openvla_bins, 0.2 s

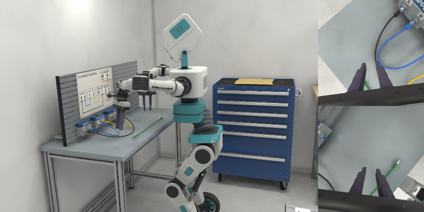R -86 21 2283, 1 92 38, 99 -7 14, 31. L -245 132 1901, -10 99 12, -61 -16 78, 31. Base. Camera 621, -4 -97 -22

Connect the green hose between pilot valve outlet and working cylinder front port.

149 131 138 131 156 135 61 147 129 132 126 102 122 61 128 128 128
